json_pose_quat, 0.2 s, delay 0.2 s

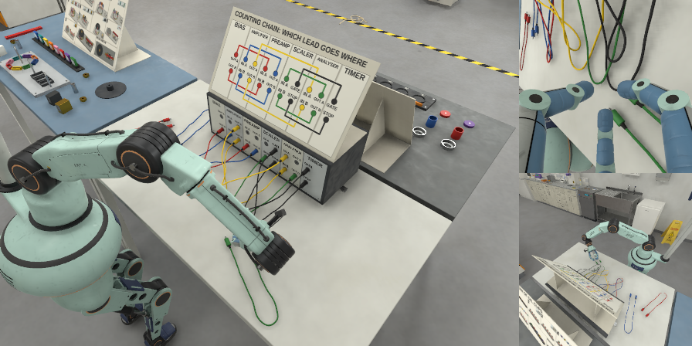R 282 -423 76, 35 70 -62, -33 -52 -78, 29, tips 0 -22 146, 20 11 147, -20 11 147. Base. Camera -142 -852 925, 52 46 -72, 66 -75 0
{"arm": {"position": [0.282, -0.423, 0.076], "rotation": [0.427, -0.869, 0.235, -0.087], "gripper": 0.029, "thumb": [0.000, -0.022, 0.146], "index": [0.020, 0.011, 0.147], "middle": [-0.020, 0.011, 0.147]}, "base": [0.000, 0.000, 0.000]}

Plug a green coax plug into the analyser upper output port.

{"arm": {"position": [0.260, -0.460, 0.052], "rotation": [0.450, -0.866, 0.194, -0.100], "gripper": 0.030, "index": [0.020, 0.012, 0.146], "middle": [-0.020, 0.011, 0.146]}}
